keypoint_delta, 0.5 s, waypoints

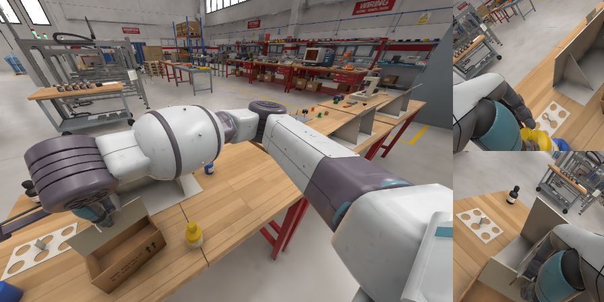R -312 367 223, 0 100 1, -74 -1 68, 0, tips 21 49 152, 29 67 154, 5 68 154. L -567 256 64, 0 100 0, 25 0 -97, 20, tips 21 -36 153, 29 -75 155, 5 -78 154. Base. Head -34 34. Camera 1413, 0 57 82, 100 0 0

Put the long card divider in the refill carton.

R503519494496501503489499509t501514495i500490496m501495498 L500500500495499514503499485t500484496i500506498m501509496 B500500500
